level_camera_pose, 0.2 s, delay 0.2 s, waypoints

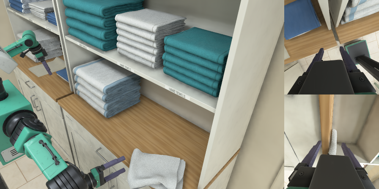R -86 800 651, 83 3 56, 3 -100 0, 70. L -572 626 1222, 23 97 12, 48 -1 -88, 55. Camera 810, 0 55 84, 100 0 0
R479700413583503556503400500070 L357656555523597512548499412055

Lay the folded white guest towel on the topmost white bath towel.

R485701408583503555504400500070 L357657555522597512549499413055
